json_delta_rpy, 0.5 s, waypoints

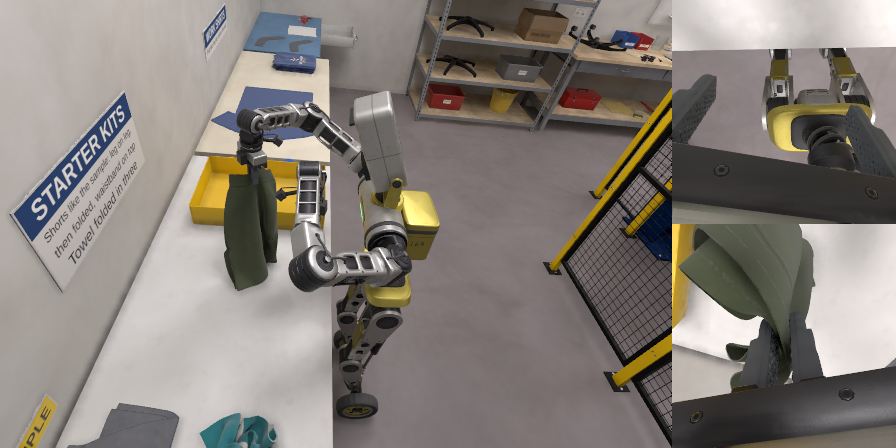R 465 -109 1253, 0 0 -100, -56 83 0, 12. L 269 81 1221, -9 2 -100, -27 -96 0, 107. Base. Camera 314 882 2010, -10 -72 -68, -99 4 11

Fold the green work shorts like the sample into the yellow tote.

{"right": {"position": {"x": 0.0, "y": 0.0, "z": 0.7}, "grip": 0.06}, "left": {"position": {"x": -0.1, "y": 0.0, "z": 0.3}}, "base": {"forward": -0.1, "left": 0.0, "turn_left": 0.0}}
